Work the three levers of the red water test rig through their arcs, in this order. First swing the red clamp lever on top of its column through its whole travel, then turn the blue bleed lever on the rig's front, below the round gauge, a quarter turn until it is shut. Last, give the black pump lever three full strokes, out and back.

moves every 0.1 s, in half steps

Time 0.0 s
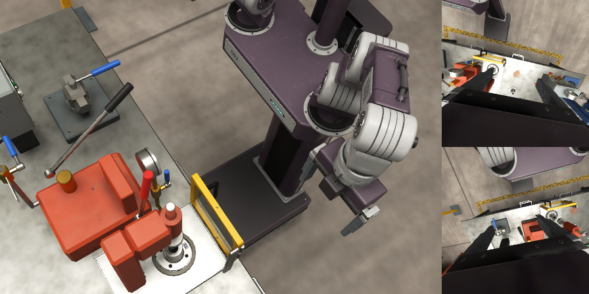C562 R489687451500600500555500416110e533650484 L560696324500600500555500416110e578657378

R500500502500500500460 L500498502500500500460
R501512496497498503460 L487500507497500505460
R500532485493492506460 L467500516492500510460
R500554475490488509460 L447500526489500515490
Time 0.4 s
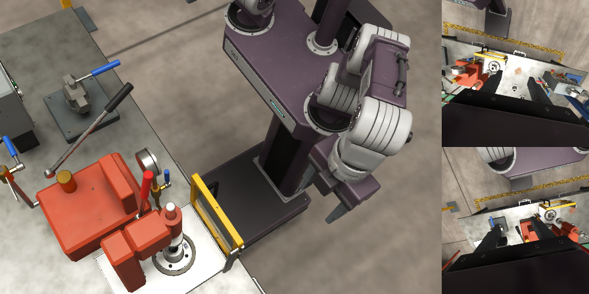C562 R489692448497600497558499419069e535650486 L555696326495600496555499416064e578656381

R500572467490488511463 L432498533490500517500
R501584461488488511500 L418500537490500517500
R500590457488488511500 L410504537490500517500
R499594453488488509500 L406506536490500517500
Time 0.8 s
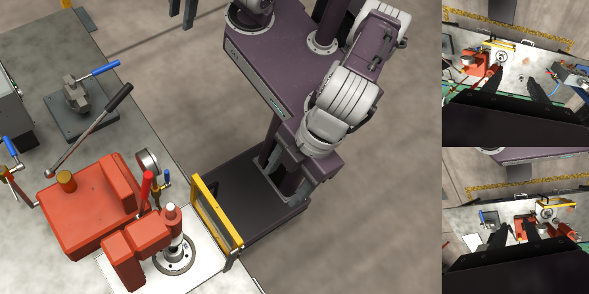C562 R489710440490599490565499424041e540650490 L538697334484598489555499417064e579653392

R500596451488488509500 L405508534490500517500
R501596452488490511500 L405510534490502519500
R501594452486488512500 L407514533490502519500
R502594452486488510500 L409516531490500519500
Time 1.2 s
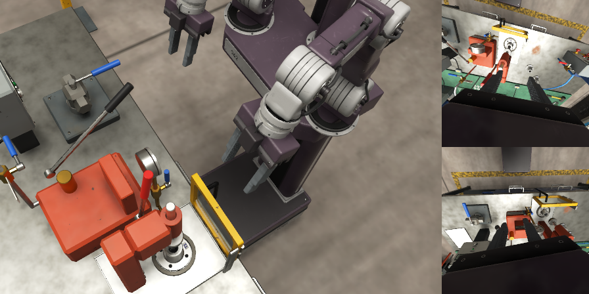C562 R489732429484597481572498430041e539650490 L518700341473594481555499416064e579651398

R502594452488488509500 L406518530490500517500
R502594452488488509500 L405522526490500517500
R501594452486488510500 L406528519490502519500
R500594451486488510500 L407534515490502519500
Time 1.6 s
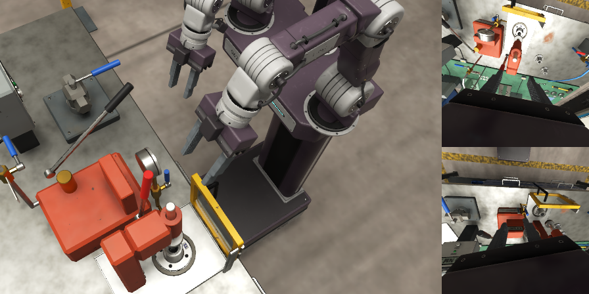C562 R489752419480594472577498437041e533650481 L498706345462589474555500416064e576651399

R502594450486488510500 L410538512488500519500
R504594451488488509500 L415544507490500517500
R504594451488486509500 L419552499492502516500
R505590453486486510500 L432552492493502512500
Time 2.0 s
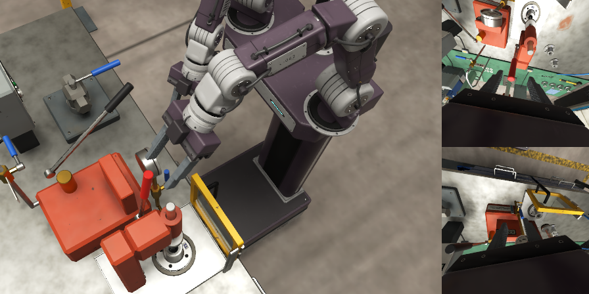C562 R489773408477590462583498445041e522655463 L480716346452582469555500416064e569653398

R506580457486488510500 L448550490
R506564466488488509500 L465540490
R504548474488488511500 L479528491
R505528486492492508500 L491516496
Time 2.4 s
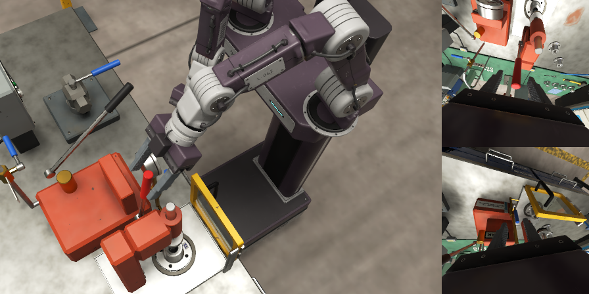C562 R489786401475585454588500452041e515666447 L472724344451581468555500416064e562656395

R503510497
hold
R500498502498500500500 L503496503500500502460
L500498502500500502460
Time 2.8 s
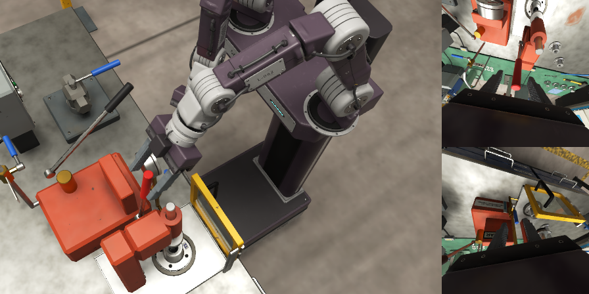C562 R490787401474584452588500452041e514667445 L473724344451581468555500416064e562656395

L500500500500500500460
L500500500500500500460
L502498501500500500471
hold
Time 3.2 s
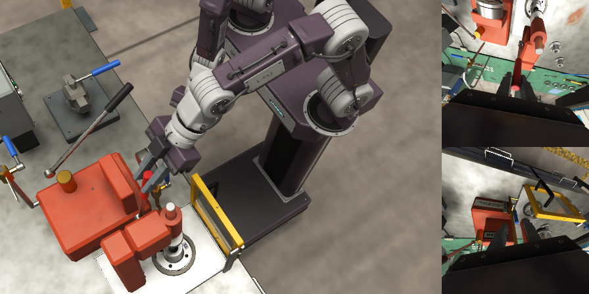C562 R489787400474584452588500452041e514667445 L473725343451581468554500416020e561656394

hold
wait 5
R501498506
hold
R501498506
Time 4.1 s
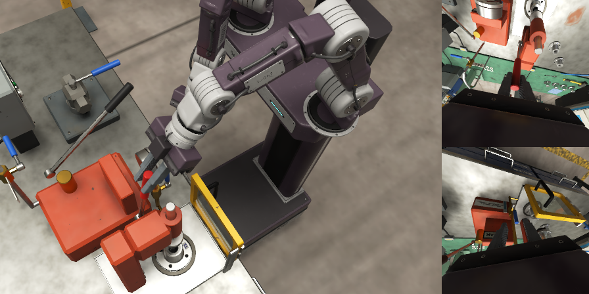C562 R490787401474584452588500452041e514667446 L473725343451581468555500416020e561656394

hold
hold
L518502516501500498500
L538508530505500495500
L563522546507500488500
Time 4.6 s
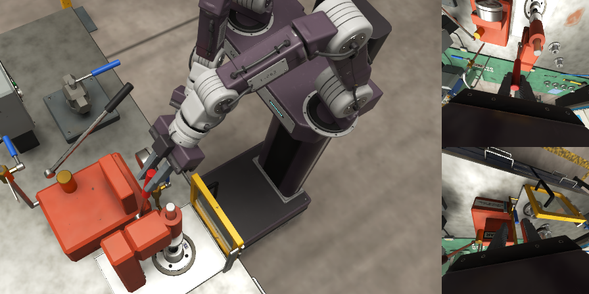C562 R489787401474584452588500452041e514667446 L475725345451581468554500416020e564655396

L580534556510500483500
L590552564515498478500
L587564561513498478500
L580576556515500478500
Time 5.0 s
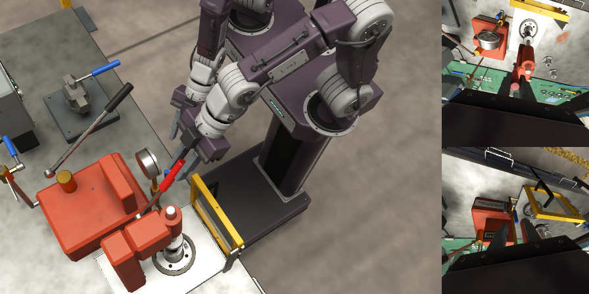C562 R490786401474584452588500452041e514667446 L491734355458587472555500417020e573652401

L573586552517502475500
L565596546517502475500
R498500500 L555602540517502477500
L543608531515500478500
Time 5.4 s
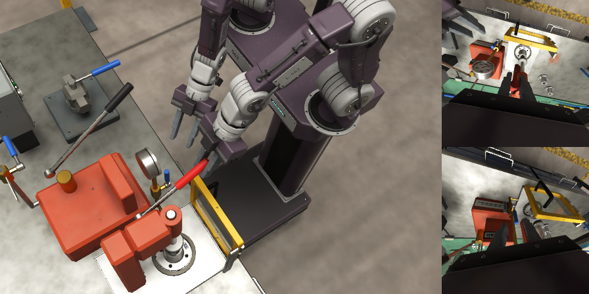C562 R490786401474584452588500452041e514667446 L505753365471594480555500416020e571652400

L531608523514500480500
L518604514512500483500
L508596508511500485500
L499578502509500487500
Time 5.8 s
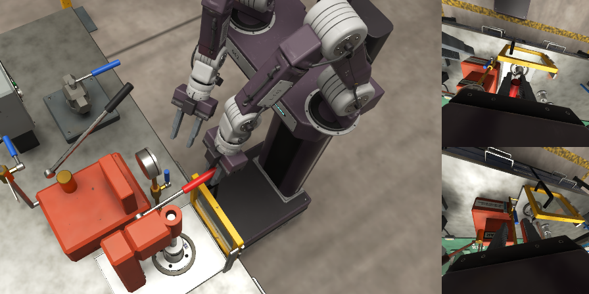C562 R490786402474584452588500452041e514667446 L511774368482598488555500416020e558658394

L494558500508500490500
L491538496
L491524496503500497500
L489516497501500498500
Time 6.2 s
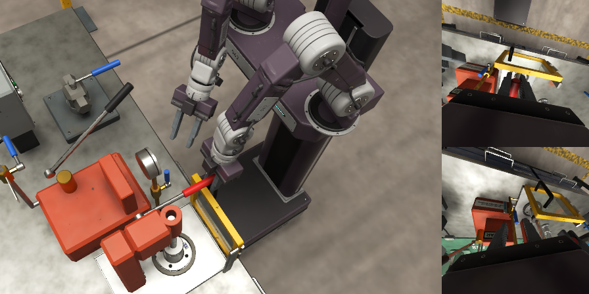C562 R490786401474584452588500452041e514667446 L512784369487599491555500416020e551663390

L489506497501500498500
L491500496
L491498496500500500500
hold
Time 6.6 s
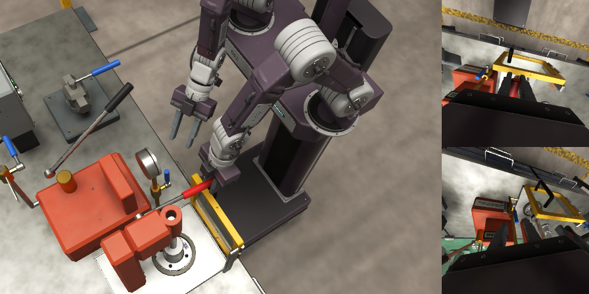C562 R490786401474584452588500452041e514667446 L511787368489599493555500416020e548665388

hold
hold
L491490496498500500540
L491490496498500500540
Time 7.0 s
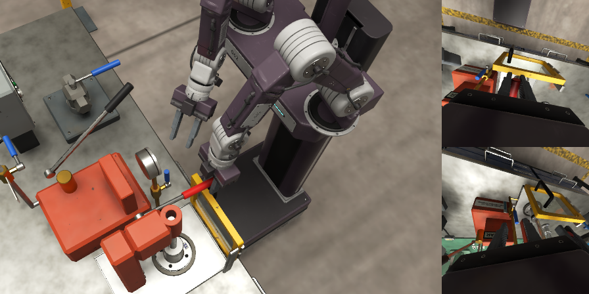C562 R490786401474584452588500452041e514667446 L511787368489599492555500416020e548665388

L491490496500500502540
L498496500502500500530
L500500502500500500500
hold
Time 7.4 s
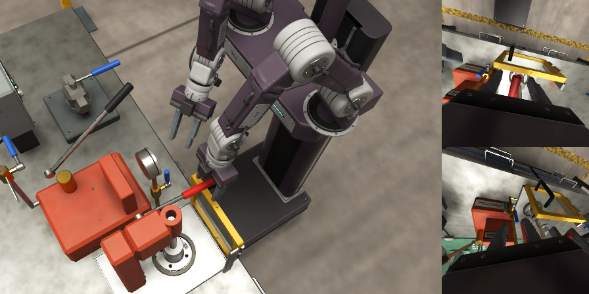C562 R489787401474584452588500452041e514667445 L510786368489599493555500416064e548665388

R502502500 L503494503
R492518485497500503500 L505480503
R482540467493502504500 L507466504
R471560451491502504500 L515448502
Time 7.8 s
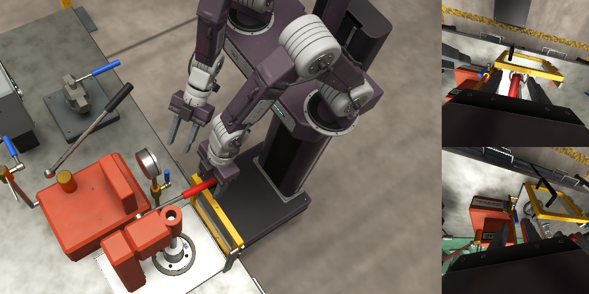C562 R488791397473582450588500452041e511672441 L511782368488599492555500416064e551663390

R467570442491502504500 L523434502
R470566446491502506500 L535424501
R475554457491502506500 L546420501
R485536471491500504500 L551426500
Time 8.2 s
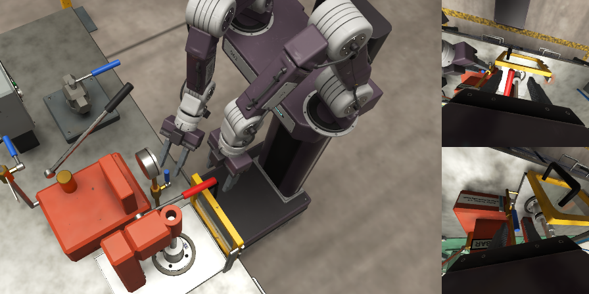C562 R481805386469578446587500451041e506689430 L517767368488599492555500416064e565655396

R492520484491500504460 L551438500
R496508493 L545456497
R498502499 L534470498
L518484500
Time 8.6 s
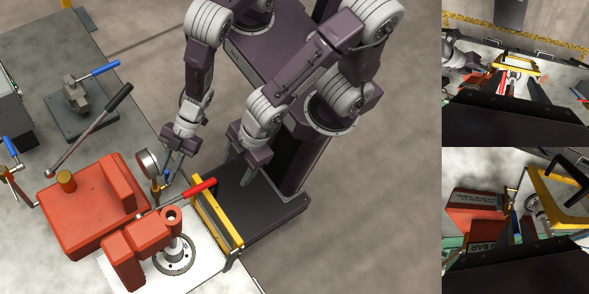C562 R479808383468576443587500451014e505694428 L526757367488599492555500416064e577651401

hold
hold
hold
hold
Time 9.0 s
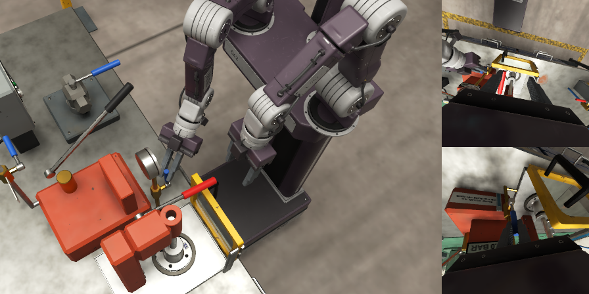C562 R479808383468576443587500451014e505694428 L527756367488599493555500416064e577651401

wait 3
L499498504
hold
hold
L500498502
hold
R499500502500502500500
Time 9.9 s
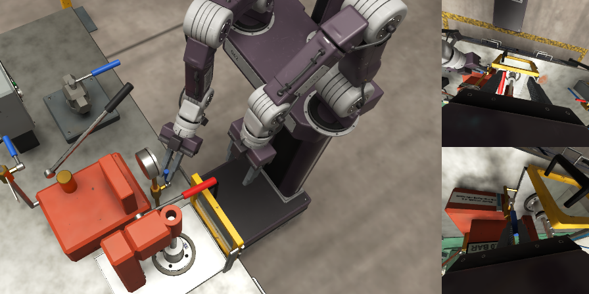C562 R479808383468576443587500451014e505694428 L527756367488599493555500416064e577651401

R496500507496514493500
R491500515492526484500
R490502517488530478500
R490502517490532478500
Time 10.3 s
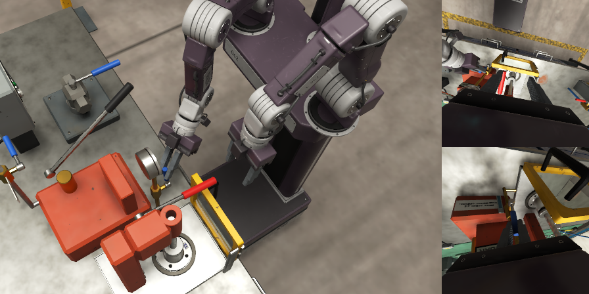C562 R478808385467575443579489439014e504694429 L527756367488599493555500416064e577651401

R490502517490532478500
R489504515490532478500
R489504515490534478500
R491504515491534480500
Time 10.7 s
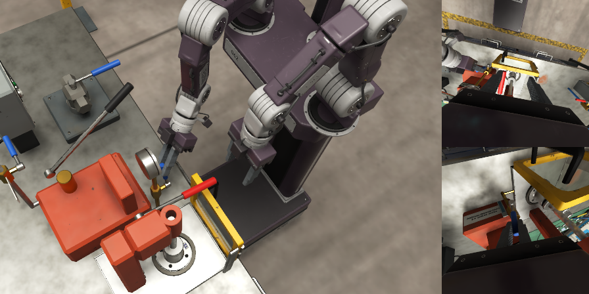C562 R476809388467577445560472425015e502694430 L527756367488599493555500416064e577651401

R491504515489534482500
R491504515489532480500
R491506515489532480500
R491506515491532480500
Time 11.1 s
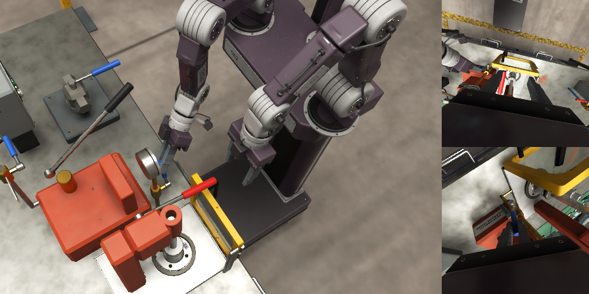C562 R475810390465577446536458417015e501694430 L527756367488599493555500416064e577651401

R491508515491532480500
R491508515489532480500
R491508515489532482500
R491510515489532482500
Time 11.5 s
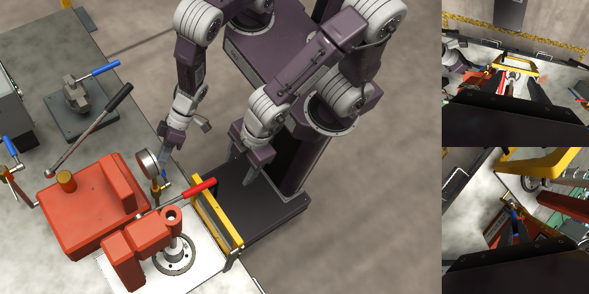C562 R473812393465578448509447415014e499695431 L527756367488599493555500416064e577651401

R490512517489532482500
R490512517491534480500
R490514517491534480500
R490516517491534482500
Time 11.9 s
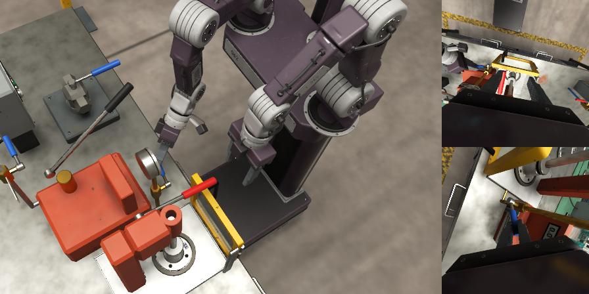C562 R471815395465579450482441421015e497697432 L527756367488599493555500416064e577651401

R490520517489534482500
R490522517489534482500
R490526517491534482500
R492528516492532484500
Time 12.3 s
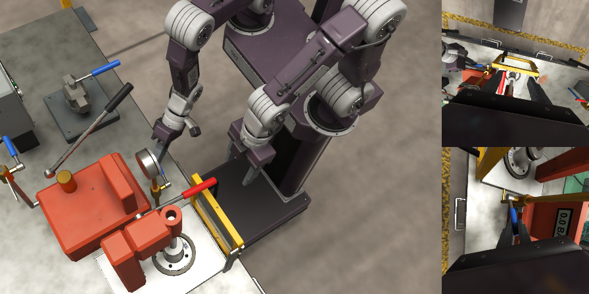C562 R469819398465580452455440433015e494701432 L527756367488599493555500416064e577651401

R493534514490534484500
R495536512491534482500
R498532509492528485500
R500526506495522489500
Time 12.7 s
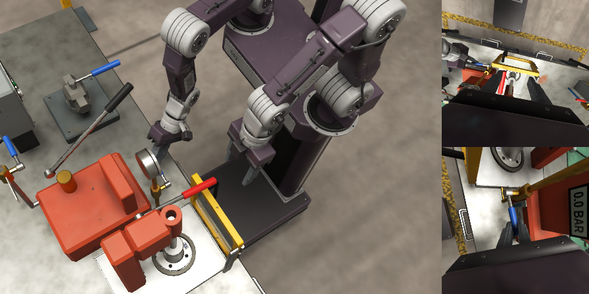C562 R468826400465582454435444449015e492707432 L527756367489599493555500416064e577651401

R501522506494518491500
R501518504496514493500
R501510504497510497500
hold
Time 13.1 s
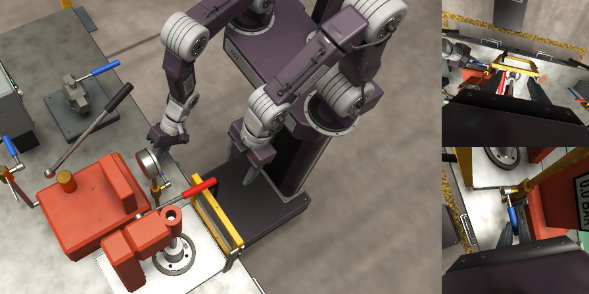C562 R468829400465582455429445456015e492710431 L527756367488599492555500416064e577651401

hold
R503508503
R503508503500504498529
hold
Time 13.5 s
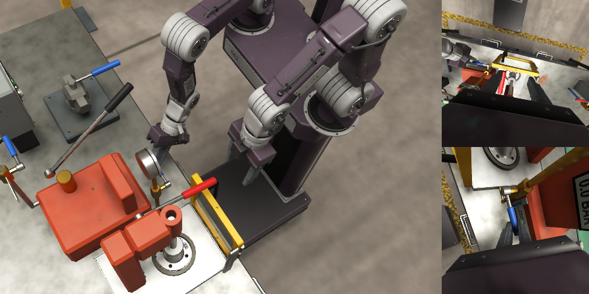C562 R468829400465582455429445457015e492710431 L527756367488599492555500416064e577651401

hold
hold
R502496501500500500500
R506486509504494501500
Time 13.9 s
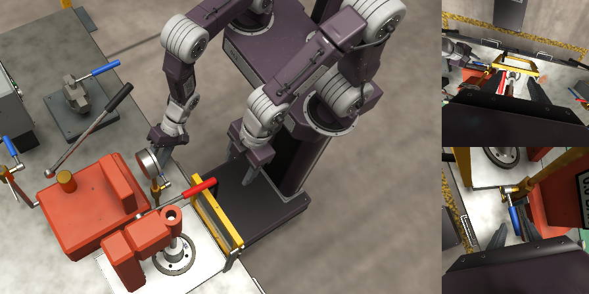C562 R468830400465582455428446457044e492711431 L527756367489599493555500416064e578651401

R512474516506486500500
R518458522511480501500
R521448528515476502520
R522434532517474504500
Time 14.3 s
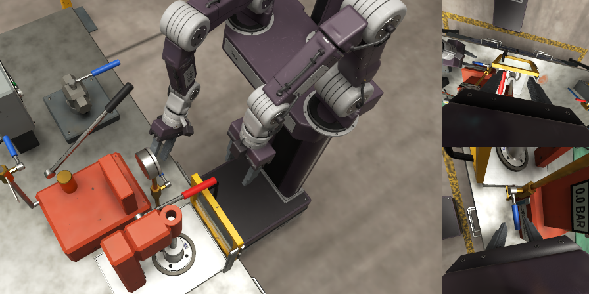C562 R471822404470585457435449444044e492701434 L527756367489599493555500416064e577651401

R523424535518474506500
R521420536520474507500
R517418535525474508500
R512416532524474504500
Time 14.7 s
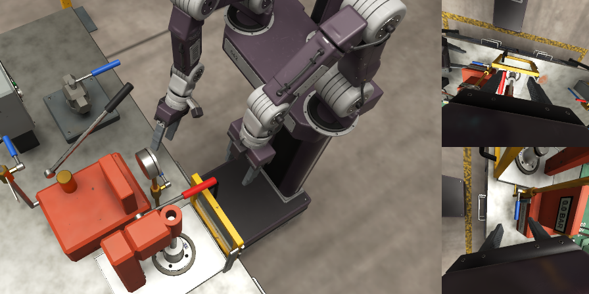C562 R476806412473590465450456425064e498681441 L527756367489599493555500416064e577651401

R511414528521474503500
R507412527521472501500
R504412524522470499500
R499412523522470499500
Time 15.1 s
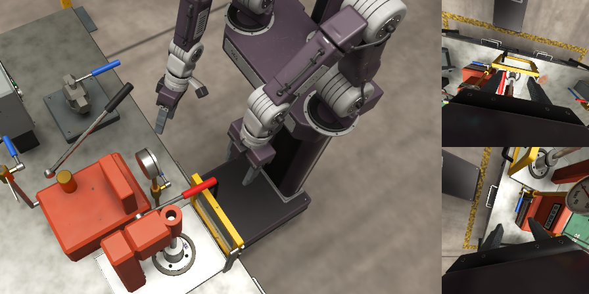C562 R477787417478594474468468411064e508664454 L527756367489599493555500416064e577651401

R495412520520470497500
R488412519519468493500
R482414517516466492500
R470418514514466490500
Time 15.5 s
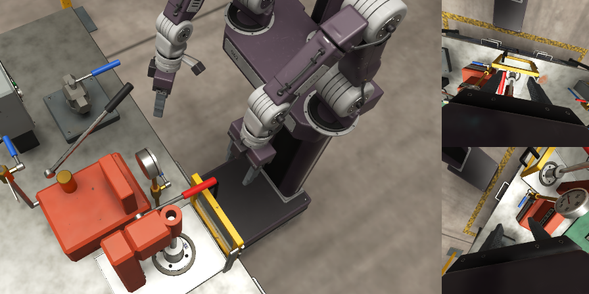C562 R475768421487598483489481402064e515656465 L527756367488599493555500416064e577651401

R460422512514466488500
R447434509514466488500
R434446506512468489500
R422466503509468487500
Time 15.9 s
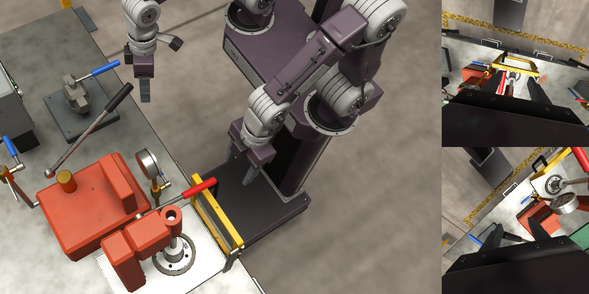C562 R464754423498599490513490401064e510658466 L527756367488599492555500416064e578651401

R418486502507468488500
R427520504506468490500
R439550505507468494500
R463572507507470494500
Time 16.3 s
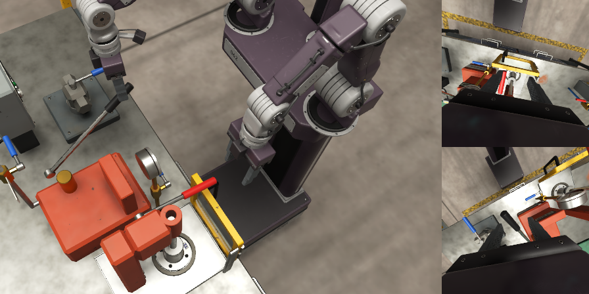C562 R448757424508600496535493407064e494670460 L527756367488599492555500416064e578651401

R484580508507470496500
R496574509508468498500
R502562508508470498500
R504544507506476499500
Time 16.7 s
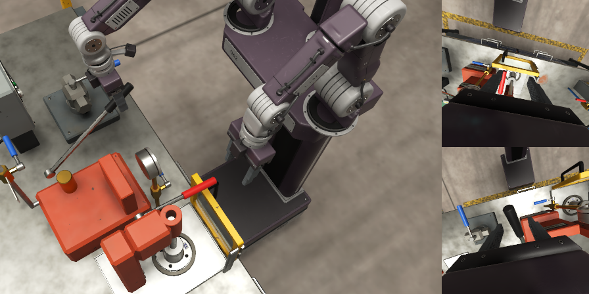C562 R446773426512599504555497417064e487680455 L527756367488599492555500416064e578651401

R505528505504482501500
R505514503502490501500
hold
hold
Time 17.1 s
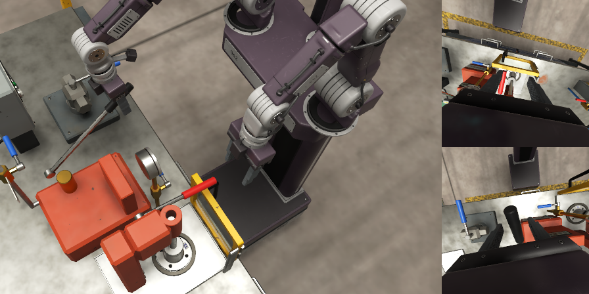C562 R447777426512599507562498422064e486682453 L527756367489599492555500416064e578651401

R500498502500500500460
R500498502500500500460
R502498501500500500460
R502498501500500500462
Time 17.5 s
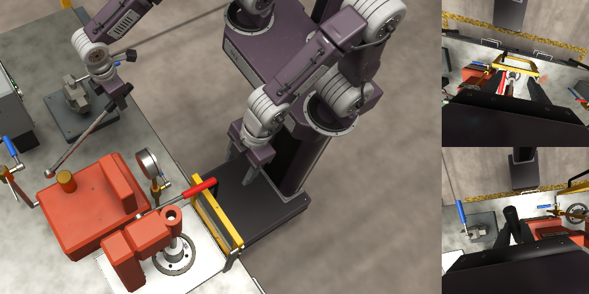C562 R447777426512599507562498422025e486682453 L527756367488599493555500416064e578651401

hold
R499498504
hold
hold
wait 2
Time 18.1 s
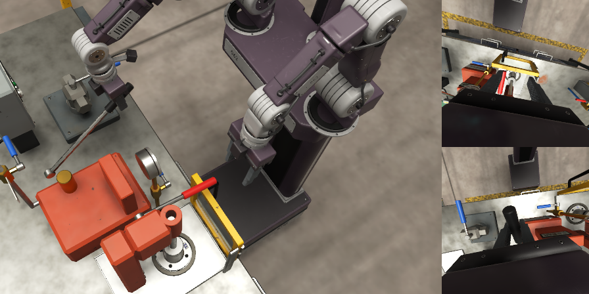C562 R447777426512599507562498422024e486682453 L527756367488599493555500416064e578651401

R504512509495500505500
R512532514493500512500
R517558518487500522500
R521580519483500529500
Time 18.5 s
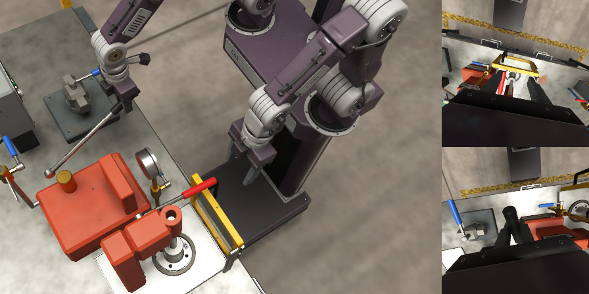C562 R450786428500600499562500422024e489677455 L527756367488599493555500416064e577651401

R519592520479500532500
R515596517481500530500
R509598512482500527500
R504600509482500527500
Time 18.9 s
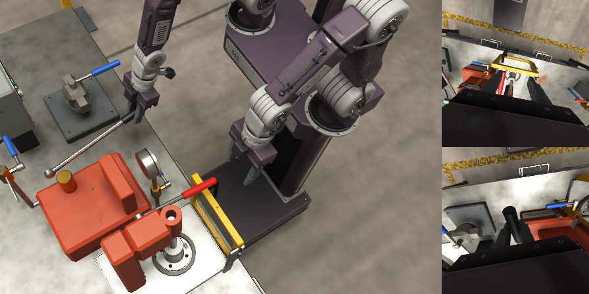C562 R453806430474595483562503422024e488680454 L528756367488599493555500416064e577651401

R497600505482500527500
R492596502482500525500
R492576500486500520500
R492552500493500512500
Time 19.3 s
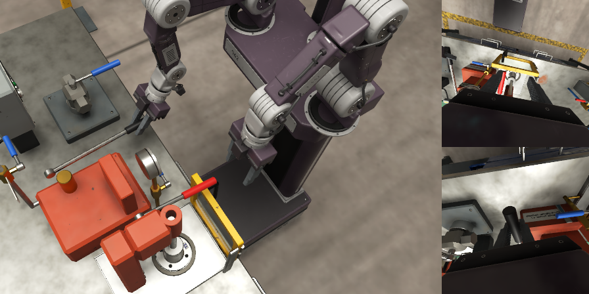C562 R453823429456585471561505421024e480700448 L527756367488599492555500416064e578651401

R494530501497500503500
hold
hold
hold
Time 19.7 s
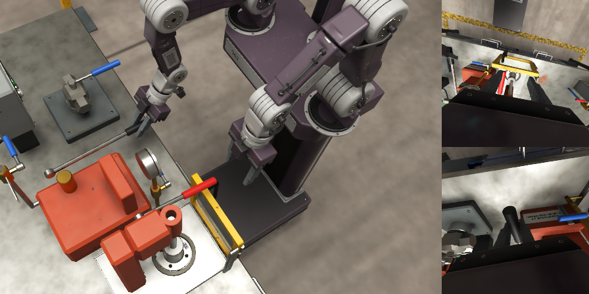C562 R452825429455584470561504421024e479704447 L527756367488599492555500416064e577651401

R500492506504500493500
R502472508509500487500
R502446508515500478500
R502422508519500470500
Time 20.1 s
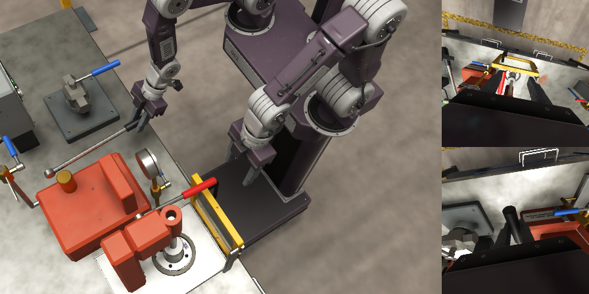C562 R454816430467592478562503422024e482693449 L527756367488599493555500416064e577651401

R497408505521500470500
R492408502519500470500
R487410497517500471500
R482410492519500470500
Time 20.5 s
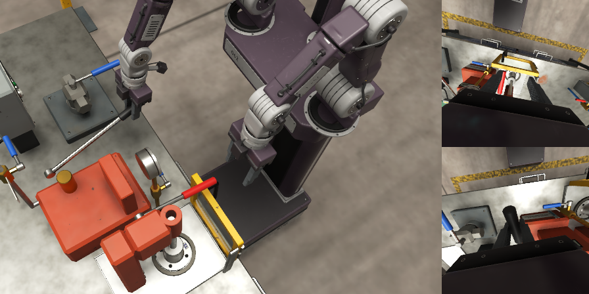C562 R452795429491599494562501422024e490677455 L527756367488599493555500416064e577651401

R475412490518500473500
R472418486516500473500
R475438490514500480500
R482462494508500490500
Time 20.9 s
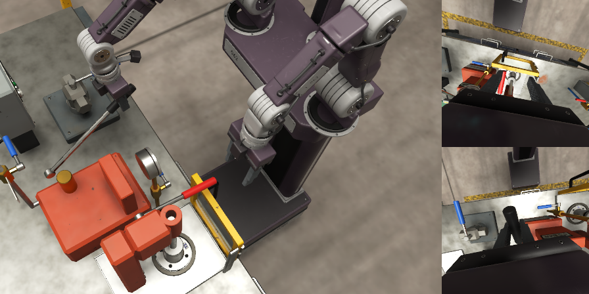C562 R448778426511599507562498422024e487681454 L527756367488599493555500416064e578651401

R495496503499500502500
R507526511493500512500
R516558517485500522500
R521582519481500530500
